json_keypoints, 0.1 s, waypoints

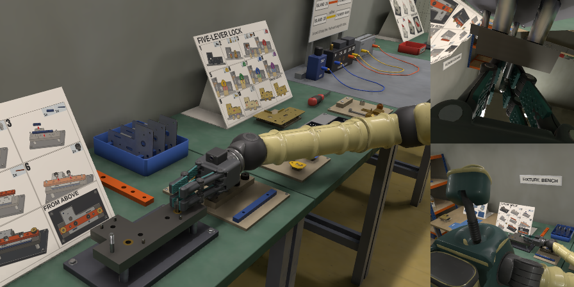R 661 57 104, 7 100 -5, -100 8 1, 13. Camera 186 718 594, 47 -77 -42, -84 -54 5
{"arm": {"points": [651.6, -62.5, 109.9, 677.2, 55.8, 104.1, 643.9, 58.3, 104.5]}}

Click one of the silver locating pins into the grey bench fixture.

{"arm": {"points": [651.6, -62.2, 105.2, 670.5, 56.5, 98.1, 650.5, 58.0, 98.4]}}
